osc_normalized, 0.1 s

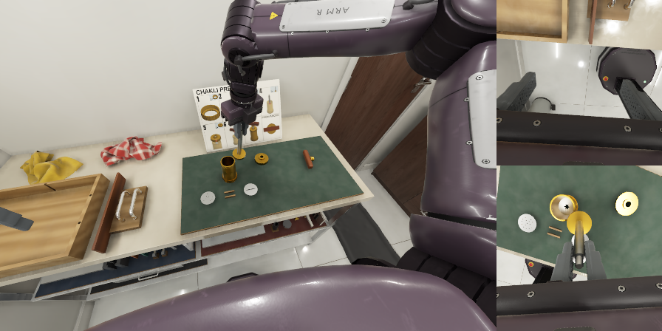R 544 -77 283, 12 6 -99, 43 -90 0, 15. L 341 472 292, 0 0 -100, 0 -100 0, 110. Base. Head -12 51. Camera 130 -14 633, 61 -13 -78, -21 -98 0

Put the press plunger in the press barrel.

[0.022, 0.096, -0.024, 0.005, -0.010, 0.006, 1.00, 0.001, 0.003, -0.001, 0.000, 0.000, 0.000, -1.00, 0.000, 0.000, 0.000, 0.000, 0.000]
